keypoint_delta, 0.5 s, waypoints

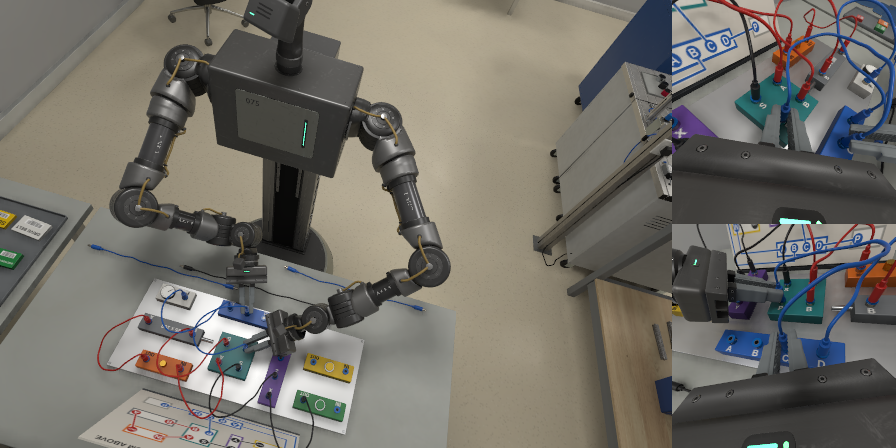R -77 1102 411, 9 51 -86, -99 -1 -11, 12. L -59 1105 309, -83 51 -24, -28 -1 96, 12. Base. Camera 1986, 13 83 54, 99 -16 0

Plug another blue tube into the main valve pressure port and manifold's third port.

R500499500513501501487500498 L501498500495499512502499487 B500500500
